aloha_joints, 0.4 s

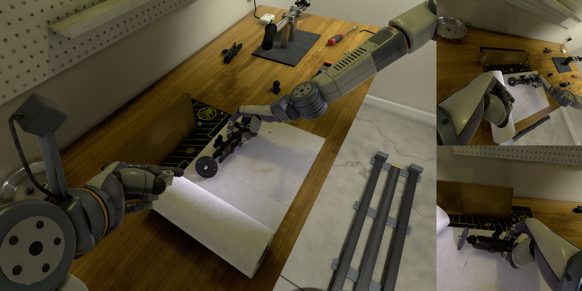R joints -66 136 43 106 -156 26 -44, 641 -165 35, 24 52 -82, 96 -23 14, 22, tips 16 27 124, 24 64 125, 7 65 125, -10 43 56, -22 42 51. L joints 67 29 -24 87 86 -99 69, 575 112 252, -39 -78 -50, -87 13 47, 0, tips 21 -44 80, 17 -48 124, 6 -44 75, -10 -40 66, -22 -39 60. Torso joints 654. Camera 388 234 560, 41 -51 -76, -82 -57 -6
[1.172, 0.503, -0.413, 1.523, 1.494, -1.726, 1.201, 0.00, 0.021, -0.044, 0.080, 0.017, -0.048, 0.124, 0.006, -0.044, 0.075, -0.010, -0.040, 0.066, -0.022, -0.039, 0.060, -1.155, 2.366, 0.745, 1.845, -2.725, 0.457, -0.761, 0.23, 0.016, 0.027, 0.124, 0.024, 0.064, 0.125, 0.007, 0.065, 0.125, -0.010, 0.043, 0.056, -0.022, 0.042, 0.051, 0.654]

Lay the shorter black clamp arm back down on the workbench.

[1.172, 0.503, -0.413, 1.523, 1.494, -1.726, 1.202, 0.00, 0.021, -0.044, 0.080, 0.017, -0.047, 0.125, 0.006, -0.044, 0.075, -0.010, -0.040, 0.066, -0.022, -0.038, 0.060, -1.158, 2.388, 0.689, 1.826, -2.860, 0.401, -0.606, 0.07, 0.021, 0.060, 0.110, 0.021, 0.045, 0.118, 0.006, 0.054, 0.121, -0.011, 0.043, 0.055, -0.022, 0.042, 0.051, 0.654]
